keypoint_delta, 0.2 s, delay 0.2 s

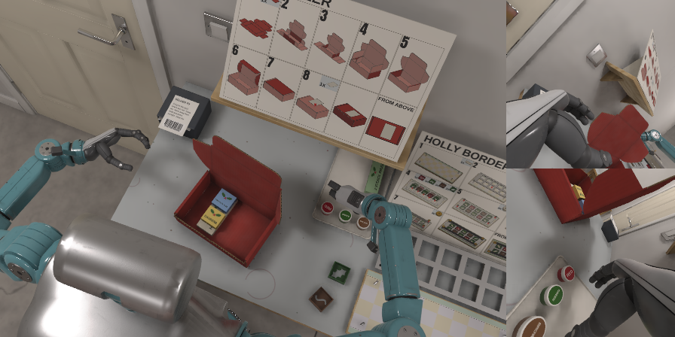R 263 1349 476, 21 92 32, -84 0 54, 89, tips 15 -6 124, 21 98 125, 4 99 125. L -295 1241 558, 87 1 -49, -49 0 -87, 60, tips 15 -10 124, 21 -84 125, 4 -84 125. Base. Camera 2281, 0 92 39, 100 0 0

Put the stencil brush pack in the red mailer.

R545526555501500500502501501t500500500i500500500m500500500 L500500500498500496502500504t500500500i500499500m500500500 B500500500
